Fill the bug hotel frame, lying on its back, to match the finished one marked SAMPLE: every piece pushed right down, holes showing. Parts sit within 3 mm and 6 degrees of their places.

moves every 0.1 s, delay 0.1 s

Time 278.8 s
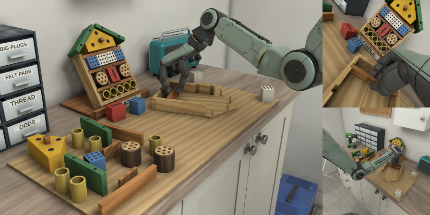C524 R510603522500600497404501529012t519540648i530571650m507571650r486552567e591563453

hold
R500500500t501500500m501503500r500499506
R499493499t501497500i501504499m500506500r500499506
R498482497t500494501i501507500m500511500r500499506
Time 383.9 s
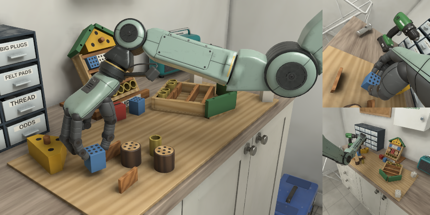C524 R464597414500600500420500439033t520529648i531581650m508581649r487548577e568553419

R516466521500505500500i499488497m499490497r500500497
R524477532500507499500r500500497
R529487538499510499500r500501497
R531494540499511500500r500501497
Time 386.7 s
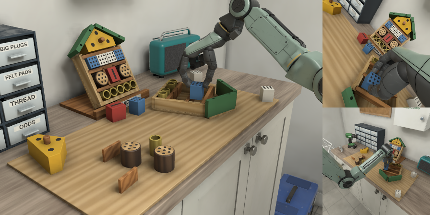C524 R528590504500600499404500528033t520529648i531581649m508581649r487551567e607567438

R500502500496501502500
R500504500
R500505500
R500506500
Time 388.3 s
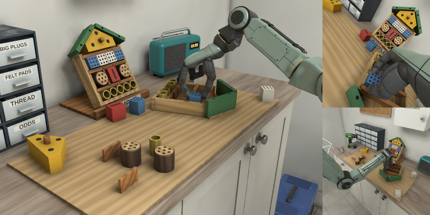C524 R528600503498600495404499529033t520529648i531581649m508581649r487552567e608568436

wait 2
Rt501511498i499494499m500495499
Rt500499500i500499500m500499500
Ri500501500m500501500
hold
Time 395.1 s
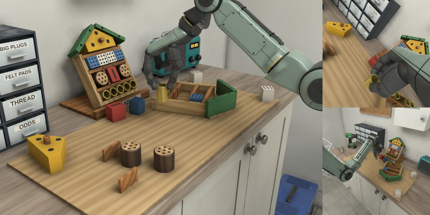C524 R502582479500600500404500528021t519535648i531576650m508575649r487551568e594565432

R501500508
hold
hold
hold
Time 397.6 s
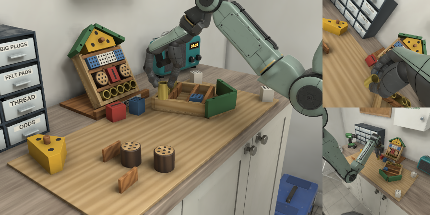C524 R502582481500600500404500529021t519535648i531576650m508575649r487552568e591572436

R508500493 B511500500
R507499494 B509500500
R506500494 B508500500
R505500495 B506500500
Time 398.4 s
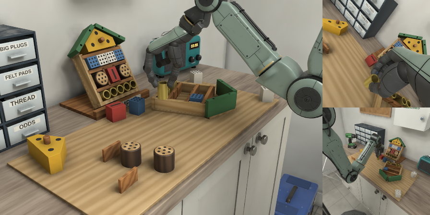C524 R502582481500600500404500529021t519535648i531576650m508575649r487552568e591573437

hold
R502500511
R503500523
R504500535
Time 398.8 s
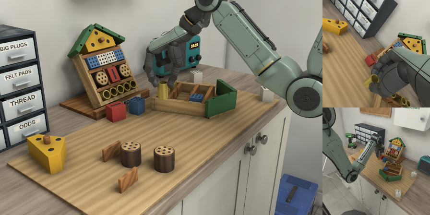C524 R502582484500600500404500528021t519535648i531576650m508575649r487552568e590573439

R505500542
R506500546
R506500547
R506500546
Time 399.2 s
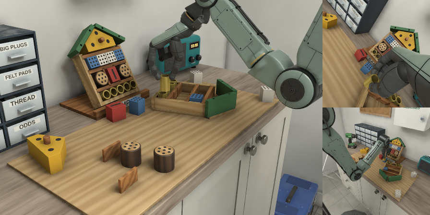C524 R504582503500600499404500528021t519535648i531576650m508575649r487552568e585570449

R506501544
R505504538
R503508530
R502510519
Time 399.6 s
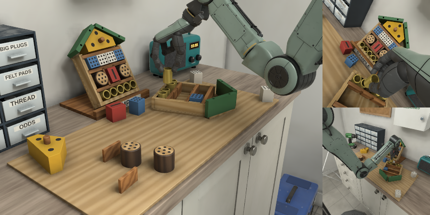C524 R506583519500600499404500528021t519535648i531576650m508575649r487552568e582567457

R502511509
R501507503
hold
hold
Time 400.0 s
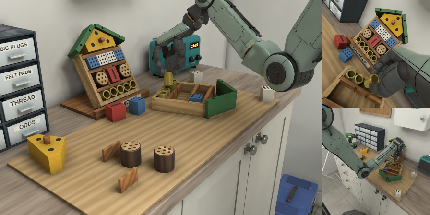C524 R506587525500600500404500528021t519535648i531576650m508575649r487552568e583566459

hold
R499501500
R499503501499499500500
R499504501
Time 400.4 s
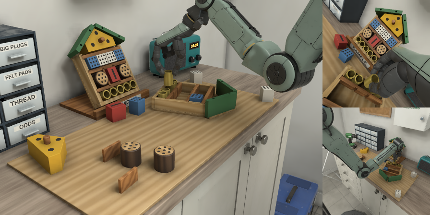C524 R506588525500600500404500528021t519535648i531576650m508575649r487552568e583566459

R500505501499500501500
R500506500
R500506499
R500505499
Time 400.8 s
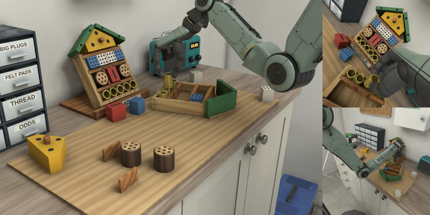C524 R506590526499600498404500528021t519535648i531576650m508575649r487552568e583566459

R500505500
R500506500
R500506500
R500505500
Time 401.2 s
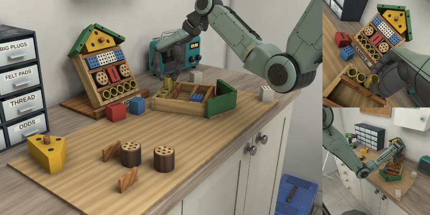C524 R506592525499600498404500528021t519535648i531576650m508575649r487552568e583567458

R500505499
R500506499
R500506500
R500505500
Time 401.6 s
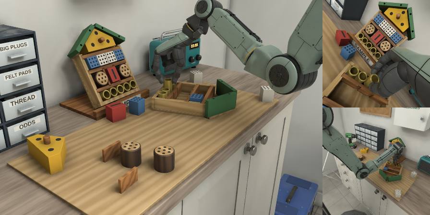C524 R506595525500600498404500528021t519535648i531576650m508575649r487552568e584567457

R500505500
R500505500
R500505500
R500506500
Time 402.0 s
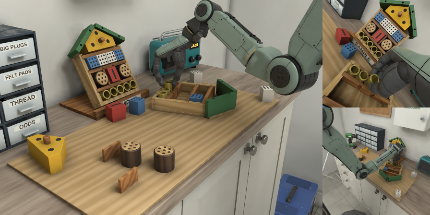C524 R506598525499600498404500528021t519535648i531576650m508575649r487552568e585567457

R500506500
R500505500
R500503500
hold
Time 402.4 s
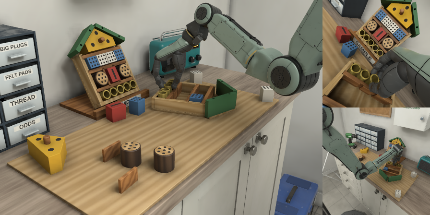C524 R506600525499600498404500528021t519535648i531576650m508575649r487552568e585568456

hold
Rt501518495i498490497m500492498
Rt500508498i499496499m500497499
Rt500499500i500501500m500500499
Rm500500499
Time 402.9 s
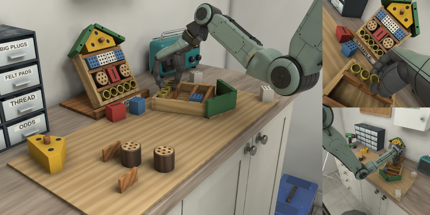C524 R506600525499600499404500528022t519535648i531576650m508576650r487552568e585568456

Ri500501500m500501500
Rt501500500i500501500m500501500
Rt500498500i500502500m500502500
Rt500494500i500506500m500507500r500499502
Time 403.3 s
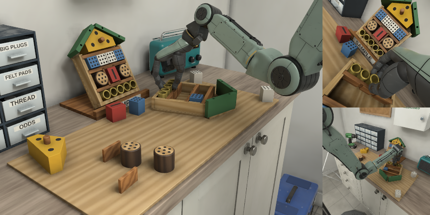C524 R506600525499600499404500528026t519533649i532578650m508578650r487552568e585568456

Rm500506500r500498506
Rt500497500i499504500r500497508
Rt501500500i499501500r500498508
R499492499t500498500i499503500m500503500r500499506
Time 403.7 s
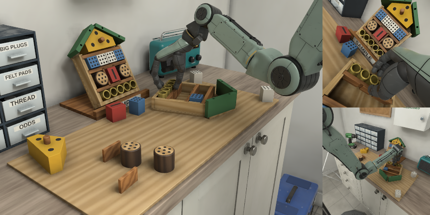C524 R506600525499600499404500528037t519528649i531584650m508584649r487549573e585568456

R496483496500501500500t500494500i500507500m500507500
R485480487500504499500t500492500i500508500m500508500
R473484475500507499500r500500501
R464491468501510500500
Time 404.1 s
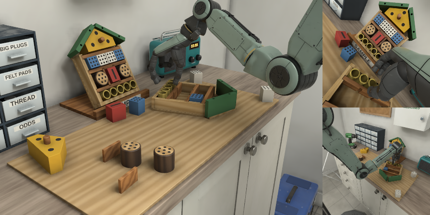C524 R503594523500600499405500531048t519523649i531590650m508590650r487548579e583567456

R461497465501511500500
R465502468501510500500
R471506473501508500500
R480511482500505501500
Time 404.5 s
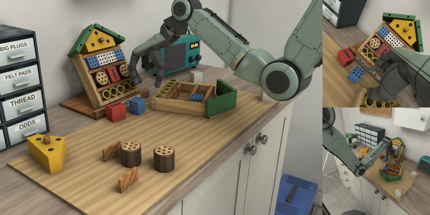C524 R487592508500600500411500545053t519520649i531592650m508592650r487548580e578568449

R489513490500502501500
R496510496
hold
hold
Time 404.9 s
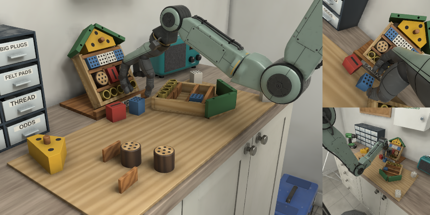C524 R482597502500600500413500549053t519520649i531592650m508592650r487548580e577568446

hold
hold
R498506497500501500500
R496512494
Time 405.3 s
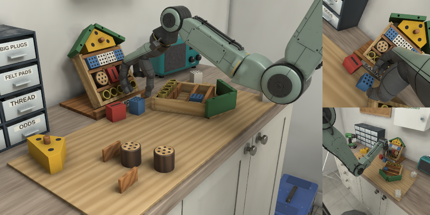C524 R481597502500600500413499550053t519520649i531592650m508592650r487548580e577568446

R497514495
R498512497
R500507499
hold
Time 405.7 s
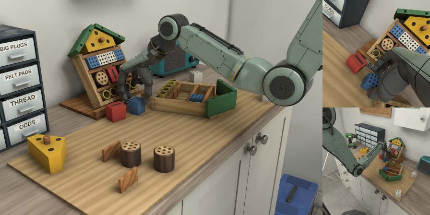C524 R480603500500600500413500550053t519520649i531592650m508592650r487548580e578569444

hold
hold
Rt500505500i500496500m500497500
Rt500507500i500495500m500496500
Ri500495500m500496500
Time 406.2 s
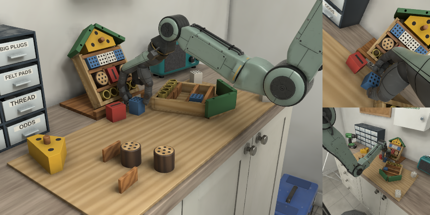C524 R480603500500600500413500550046t520524649i531589650m508590650r487548580e578569444

Rt500504500i500495500m500496500
Rt500503500i500495500m500496500
Rt500503500i500495500m500496500
Rt500504500i500495500m500496500
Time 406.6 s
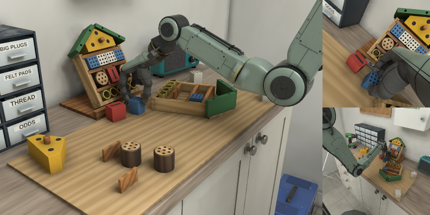C524 R480603500500600500413500550038t520528649i531584650m508586649r487548580e578569444

Rt500499500i500499500m500496500
R500494500m500496500
R500485499t500506499i500497499m500499500
R501473501t501516496i499492498m500496498r500501497
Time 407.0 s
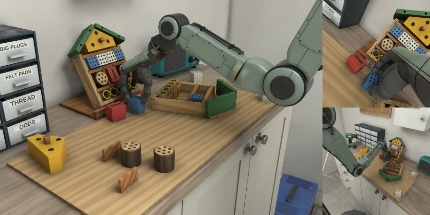C524 R480600500500600500413500550036t519527649i531582650m508582650r487548580e578569444

R505462503t502524494i499489497m500493497r500500496
R515459508500498500500t502524494i499488497m500490497
R528466514500497499500t502522494m499490497r500500497
R538477520499496499500i498487497r500500497
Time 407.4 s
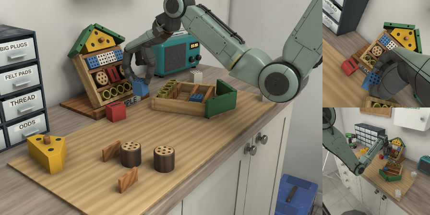C524 R487584504500600501412499548033t519530648i531581650m508582650r487548575e577568448

R544487523499495500500r500500497
R546494524500494500500r500501497
R547499524500494499500r500501497
R547500524500494499500
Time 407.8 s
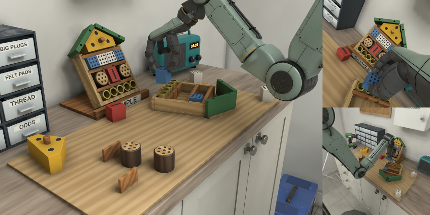C524 R504580513499600501409499541033t519530648i530581650m508582650r487549572e582569451

R546501524500494499500t503522494r500501497
R546502524500495499500
R545505523499495499500
R540510520499496499500r500501498
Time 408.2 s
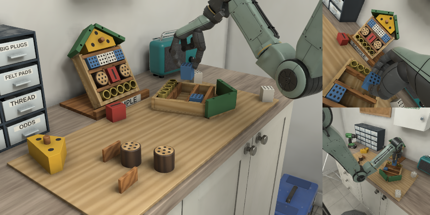C524 R524581524499600501406499533033t519530648i530581650m508582650r487550569e590569455

R532516517500497499500
R521519511500498499500
R510518505
R503513502
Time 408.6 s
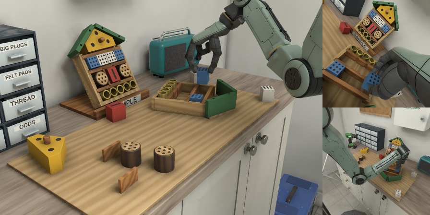C524 R536588531499600500404500529032t519530648i530581650m508582650r487551567e595570456

R501505500501500500500
hold
R500500500
hold
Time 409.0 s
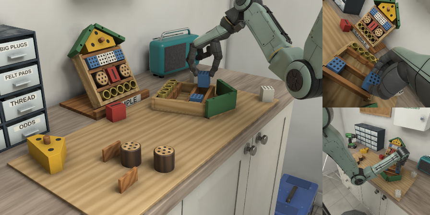C524 R537590531499600501404499529032t519530648i530581650m508582650r487551567e596570455

R500500500498500502500
R502499501494501506500
R503500501494501506500
R502502501
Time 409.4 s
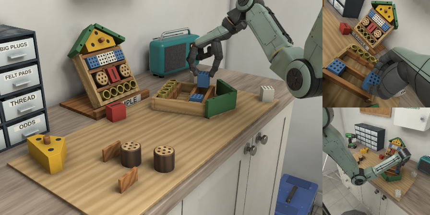C524 R537590531494600495405496530032t519530648i530581650m508582650r487551567e596570456

R500503500
R499504499
R499505500
R500506500
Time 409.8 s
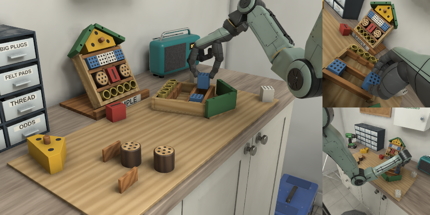C524 R537592531493600494405495530032t519530648i530581650m508582650r487551567e597570456

R501506501
R501505501
R501505501
R500506501
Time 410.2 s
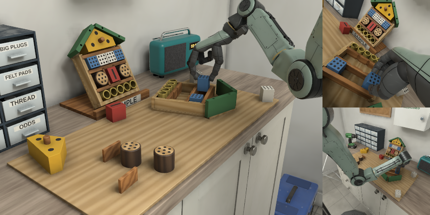C524 R537595532493600494405495530032t519530648i530581650m508582650r487551567e597570455

R500505501
R500505500
R501505500
R500505500
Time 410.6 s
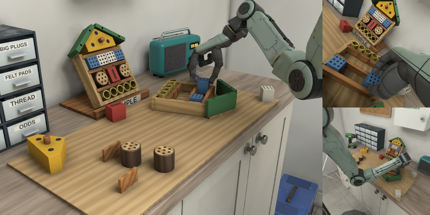C524 R537597532493600494405495530032t519530648i530581650m508582650r487551567e597570454

R500505500
R500506500
R500505500
R500503500
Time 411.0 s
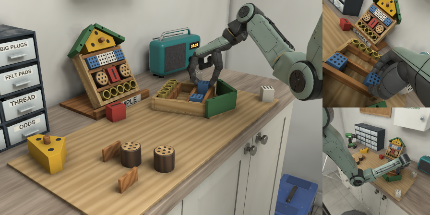C524 R537599532493600494405495530032t519530648i530581650m508582650r487551567e598571454

hold
hold
Rt502518496i499489497m500492497
Rt501508499i500495499m500496499
Rt500499500i500501500m500501500
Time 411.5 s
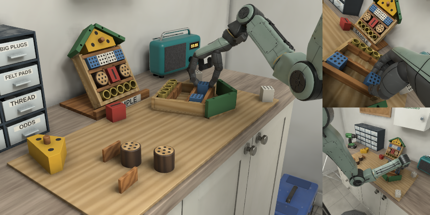C524 R537600532493600494405495530033t519530648i531581650m508582650r487551567e598571454

hold
Ri500501500m500501500
Rt500500499i500501500m500501500
Rt500498500i500502500m500502500
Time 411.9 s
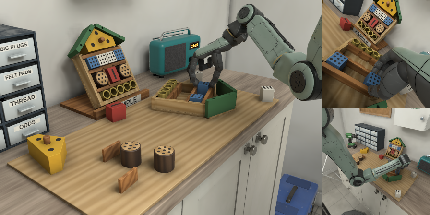C524 R537600532493600494405495530037t519528649i531583650m508584650r487551567e598571454

Rt500495500i500506500m500505500r500499502
Rr500498506
Rt500498500i500503500r500497508
Rr500498508
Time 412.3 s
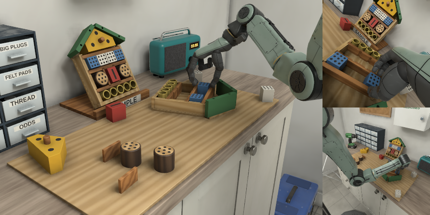C524 R537600532493600494405495530046t519524648i531589650m508588650r487549571e598571454

Rr500500506
Rt501499500i500501500r500500504
R500493500t500496500i500503500m500503500
R500485502t500496500
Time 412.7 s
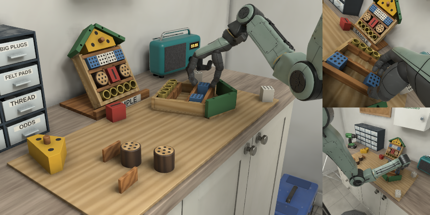C524 R537600532493600494405495530046t519524648i531589650m508589650r487548578e598571454

R499480512500495500500r500500501
R497479525500490499500
R496484535501485499500
R496491540502481498500
